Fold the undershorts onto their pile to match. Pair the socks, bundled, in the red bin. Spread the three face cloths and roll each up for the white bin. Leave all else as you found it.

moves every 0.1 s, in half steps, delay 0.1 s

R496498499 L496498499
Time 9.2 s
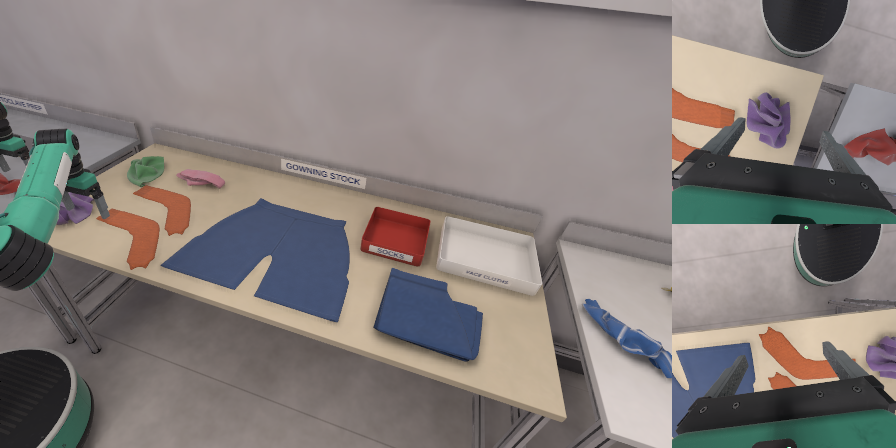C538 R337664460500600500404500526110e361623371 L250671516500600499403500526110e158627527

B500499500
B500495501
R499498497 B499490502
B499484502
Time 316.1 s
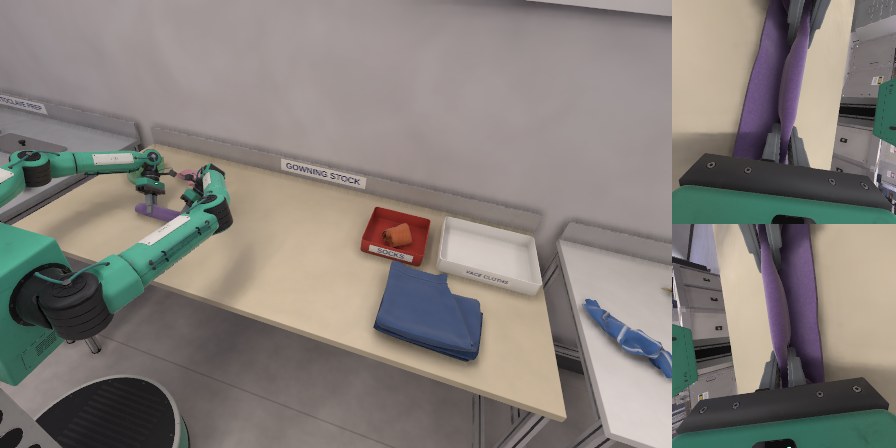C538 R372718520445567450523569568011e425660459 L340719531513567427477431432011e269659505

R500498494481498506500 L496498494482500508500
R500498494493498502500
hold
L497498497499502502500
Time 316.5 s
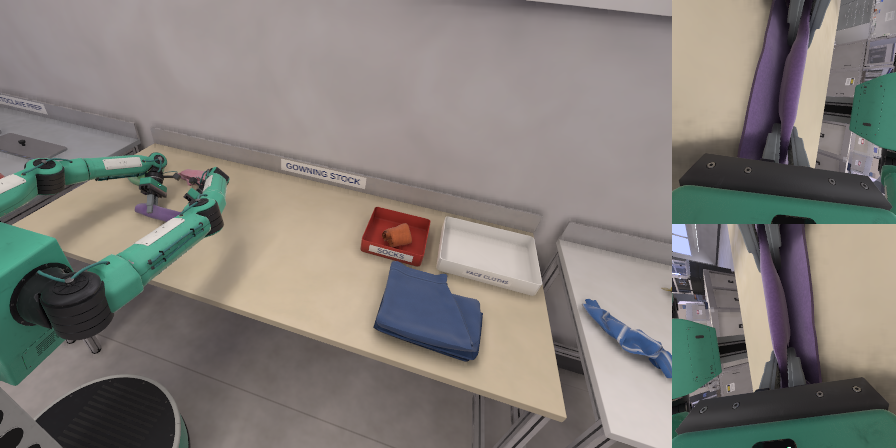C538 R371718520443557441519579558010e418665462 L340719530510557418481421442011e277664504

hold
hold
hold
R501498496
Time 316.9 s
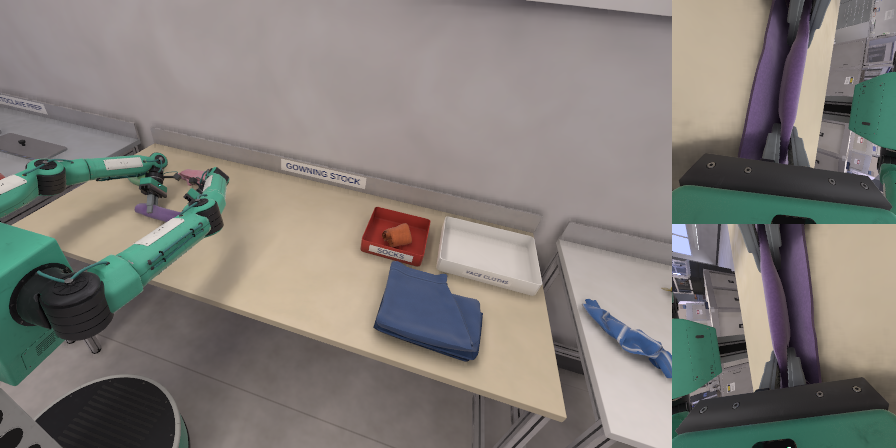C538 R371718519443557441519580558010e418665462 L340719530509557418481420443011e278664504

R501498496500500500513
R501494492
R497486484500500500527
R495486483
R498490489501500498518 L501500498500500500500
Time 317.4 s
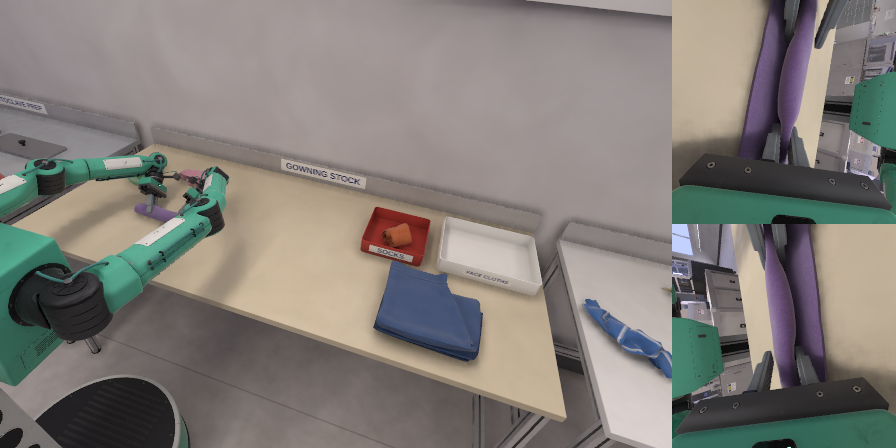C538 R371716518442556441519580557039e420664461 L340719530509557418481420443011e278664504

R496486492
R498496495501500498504
R501496503505500498500e492490504
R504498512512500496503
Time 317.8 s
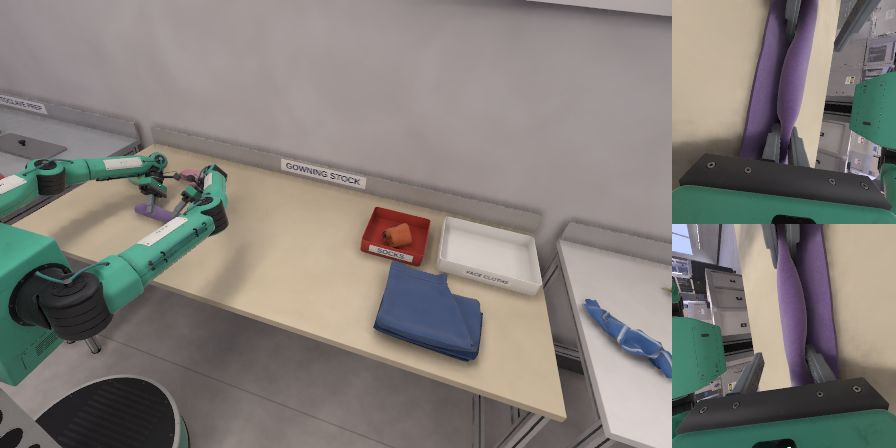C538 R371713517443556441519580557060e422661460 L340719530509557418481421442011e279664504

R506498519517500494500
R506498524520500492500
R506496519522502493500
R504492512524502492500
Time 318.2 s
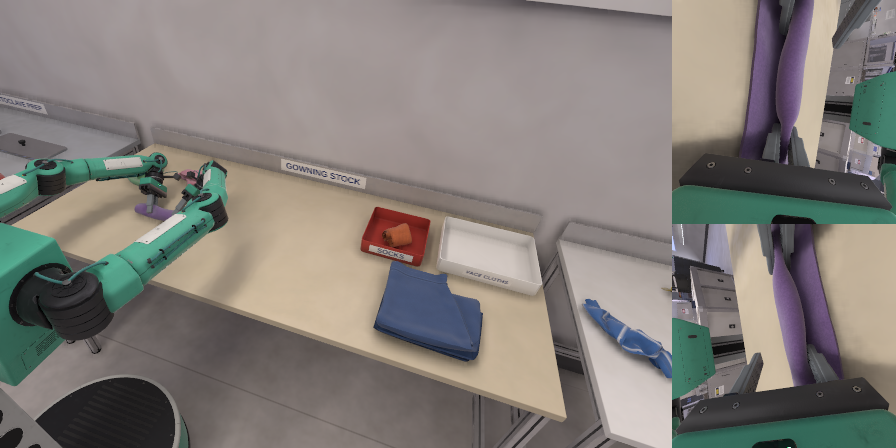C538 R372713521445564447522572565063e422658460 L340719530509557418481421442011e278664504

R504488508527500491500
R502484505529500491500
R502484505529500491500
R502484505527500491500
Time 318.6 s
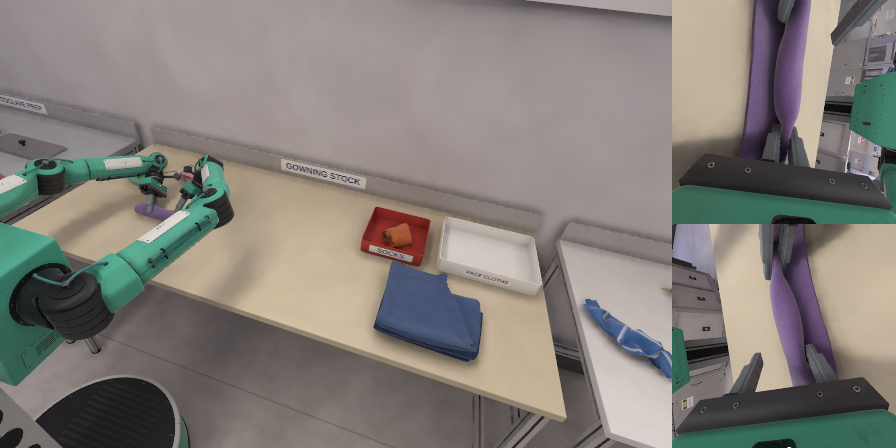C538 R373712523449577460526557578063e429652457 L340719530509557418481421442011e278664504

R502488507527500491500
R502492507527502491500
R502492505527502491500
R502494505527500491500e519476484
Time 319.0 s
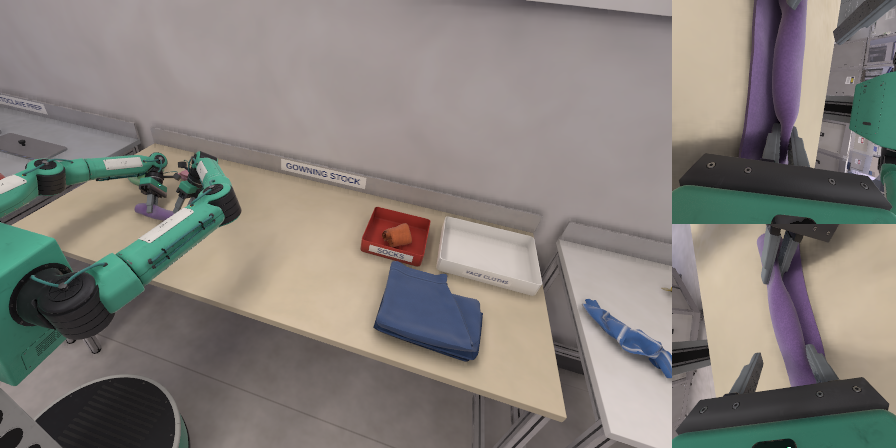C538 R374710525455586477530539587063e435646453 L340719530509557418481421442011e278664504

R502494505527500491500
R502494505527500491500
R502494507527500491500
R502494505527500491500
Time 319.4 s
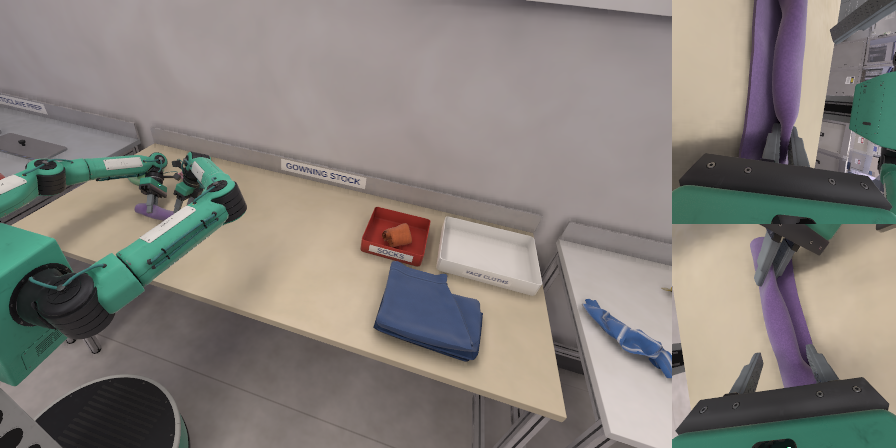C538 R374709527461592495532518593063e440640449 L340719530509557418481421442011e278664504

R502494505527500491500
R500496504526500493503
R495500490524500494500e512478485
R489504466519500494500
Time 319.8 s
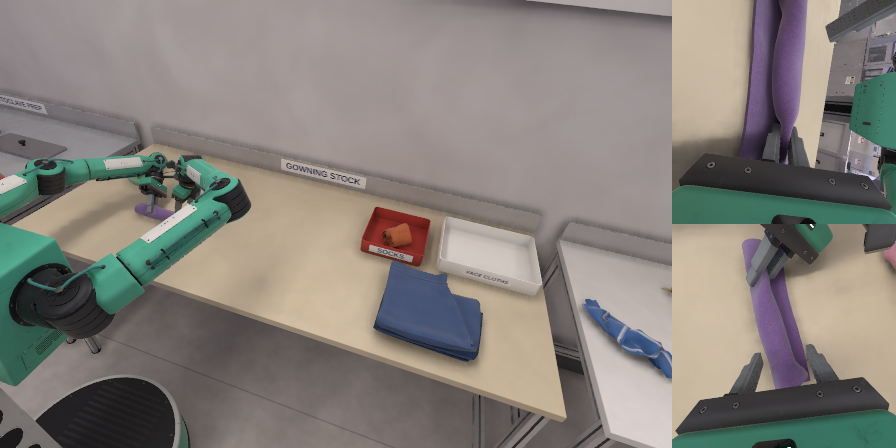C538 R375708528467593513532498595067e443635445 L340719530509557418481421442011e278664504

R488502464512500496500
R493502478
hold
hold
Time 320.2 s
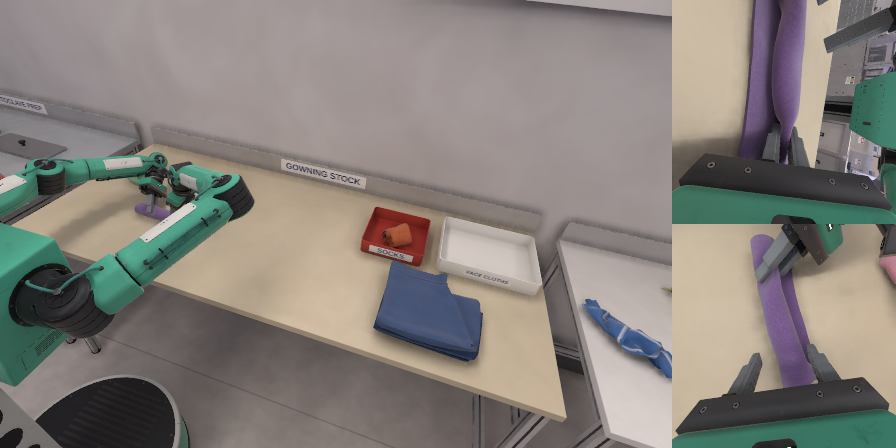C538 R373709523470593522532488594066e446631441 L340719530509557418481421442011e279664504

R498502499
R500520504496500500500
R503538510493500502500
R503540510
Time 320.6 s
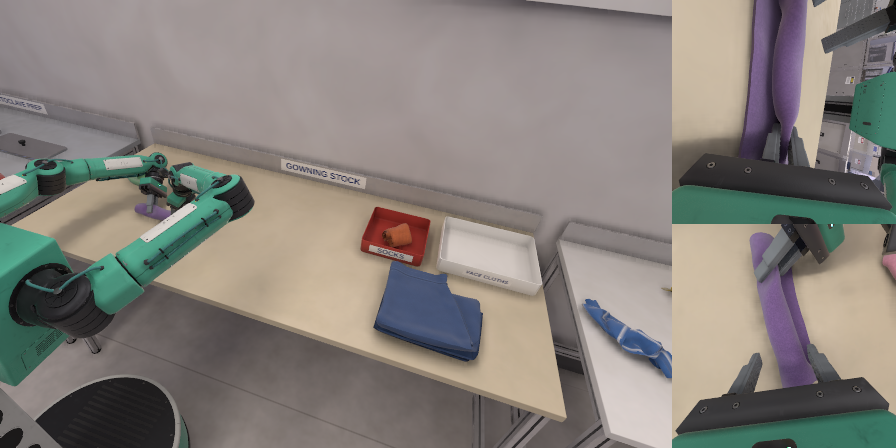C538 R373711524470593521532489594066e446632442 L340719530509557418481421442011e279664504

R501530503
R499522497
R499518497
R498512499
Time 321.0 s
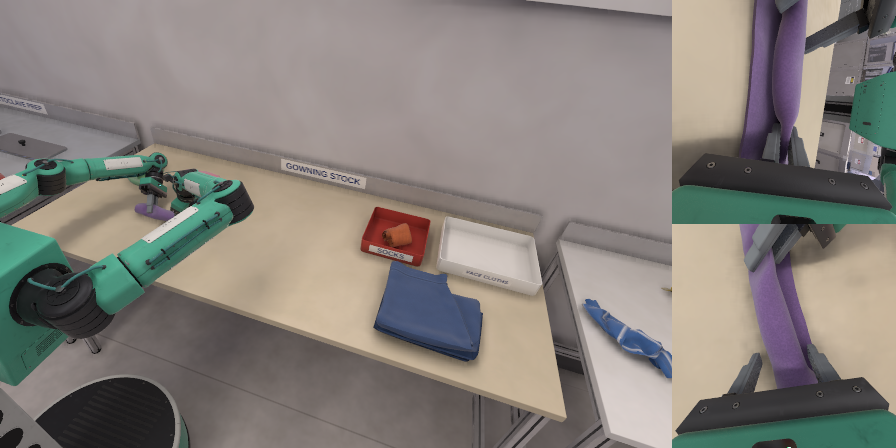C538 R374718525469593519532491594066e445637444 L340719530509557418481421442011e278664504

R498508499503500499490
R499502497505500498500
R501500498510500497491
R500498500512500496500
